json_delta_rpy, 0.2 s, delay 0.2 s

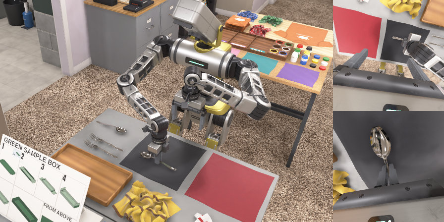R 459 14 845, 0 0 -100, -100 0 0, 6. L 446 133 1113, 0 0 -100, 0 -100 0, 110. Base. Camera 1433 566 1952, -71 -38 -59, -50 86 5

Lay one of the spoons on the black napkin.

{"right": {"position": {"x": 0.1, "y": 0.1, "z": -2.9}, "grip": 0.00}}
